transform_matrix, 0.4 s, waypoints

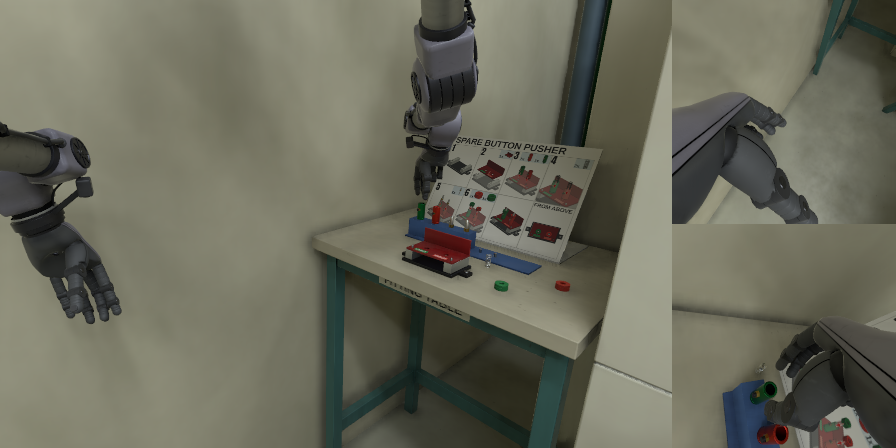R 593 -458 987, -1 0 -100, 99 -13 -1, 37, tips 15 20 124, 23 73 125, 5 73 125, -11 40 66, -27 38 59. L 129 230 934, -52 -32 -79, -84 1 54, 96, tips 15 12 123, 26 -105 124, 5 -106 125, -16 -106 122, -40 -102 103. Base. Camera -488 -38 1253, 94 -15 -30, -16 -99 1
right matrix: 0.130 0.991 -0.007 0.593 0.991 -0.130 0.002 -0.458 0.001 -0.007 -1.000 0.987; gripper: 0.037; thumb: 0.015 0.020 0.124; index: 0.023 0.073 0.125; middle: 0.005 0.073 0.125; ring: -0.011 0.040 0.066; little: -0.027 0.038 0.059
left matrix: 0.163 -0.840 -0.517 0.129 -0.947 0.014 -0.322 0.230 0.278 0.542 -0.793 0.934; gripper: 0.096; thumb: 0.015 0.012 0.123; index: 0.026 -0.105 0.124; middle: 0.005 -0.106 0.125; ring: -0.016 -0.106 0.122; little: -0.040 -0.102 0.103
base: 0.000 0.000 0.000

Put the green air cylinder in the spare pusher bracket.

right matrix: 0.117 0.993 -0.001 0.598 0.993 -0.117 -0.001 -0.457 -0.001 -0.001 -1.000 0.952; gripper: 0.038; thumb: 0.015 0.021 0.124; ring: -0.011 0.040 0.065; little: -0.027 0.037 0.059
left matrix: 0.164 -0.840 -0.518 0.129 -0.947 0.014 -0.322 0.230 0.278 0.543 -0.792 0.934
